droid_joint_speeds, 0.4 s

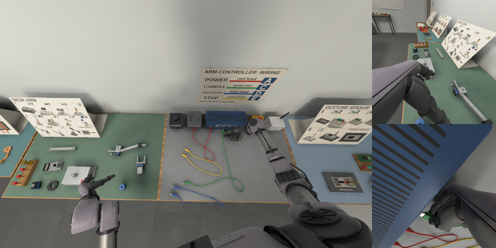R joints 2 35 76 76 -79 98, 424 -371 843, 33 91 -23, -17 -18 -97, 2, tips 12 39 124, 21 55 126, 5 55 126, -12 43 55, -28 41 51. L joints -28 19 132 -13 -70 103, 367 370 993, 54 -29 -79, -29 -95 15, 96, tips 15 12 123, 26 -105 124, 5 -106 125, -16 -106 122, -40 -102 103. Torso joints 565. Base. Head -18 65. Camera 218 -19 1656, 40 -13 -91, -31 -95 0

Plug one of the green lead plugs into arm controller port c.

[-0.09, 0.03, 0.10, 0.03, 0.04, 0.04, 1.00, -0.001, -0.010, 0.009, 0.000, 0.005, 0.003, 0.000, 0.005, 0.004, 0.000, 0.000, 0.000, 0.000, 0.000, 0.000, 0.00, 0.00, 0.00, 0.00, 0.00, 0.00, 0.00, 0.000, 0.000, 0.000, 0.000, 0.000, 0.000, 0.000, 0.000, 0.000, 0.000, 0.000, 0.000, 0.000, 0.000, 0.000, 0.000, 0.000, 0.000, 0.000, 0.00, 0.00]
